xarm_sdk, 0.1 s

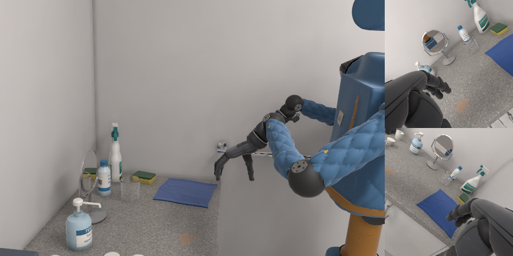R 316 -350 236, 1 0 -100, 100 2 1, 92, tips 17 -8 123, 28 100 125, 6 101 125, -17 101 121. L 435 -29 239, 1 0 -100, -100 4 -1, 92, tips 17 8 123, 28 -100 125, 6 -101 125, -17 -101 121. Camera 484 1166 737, 8 -96 -28, -99 -10 5
right.set_servo_cartesian([315.8, -349.5, 235.7, 179.2, -0.1, 91.2])
right.set_gripper_position(813)
right.move_thumb(16.9, -7.9, 123.4)
right.move_index(28.4, 99.5, 124.8)
right.move_middle(5.6, 101.4, 124.6)
right.move_ring(-17.4, 100.8, 121.2)
left.set_servo_cartesian([435.0, -28.9, 239.3, -179.6, -0.1, -92.0])
left.set_gripper_position(814)
left.move_thumb(17.0, 8.1, 123.3)
left.move_index(28.4, -99.6, 124.8)
left.move_middle(5.6, -101.3, 124.6)
left.move_ring(-17.4, -100.9, 121.1)

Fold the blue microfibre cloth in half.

right.set_servo_cartesian([363.2, -335.5, 237.1, 177.7, -0.2, 93.2])
right.set_gripper_position(636)
right.move_thumb(16.9, 4.1, 123.4)
right.move_index(27.4, 87.5, 124.8)
right.move_middle(5.6, 89.4, 124.6)
right.move_ring(-16.4, 89.8, 121.2)
left.set_servo_cartesian([449.0, -39.6, 240.9, -178.4, -0.5, -97.1])
left.set_gripper_position(648)
left.move_thumb(17.0, -3.0, 123.3)
left.move_index(27.4, -87.6, 124.8)
left.move_middle(5.6, -89.3, 124.6)
left.move_ring(-16.4, -88.9, 121.1)
